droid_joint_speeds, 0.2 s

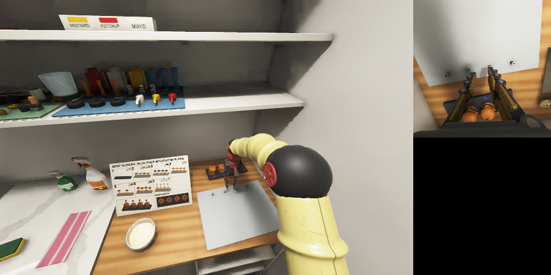R joints -2 8 30 88 0 53 -1, 594 23 102, 0 0 -100, -5 100 0, 30. Torso joints 198. Base. Camera 66 189 807, 82 -3 -57, -4 -100 0

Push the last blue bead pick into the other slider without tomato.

done
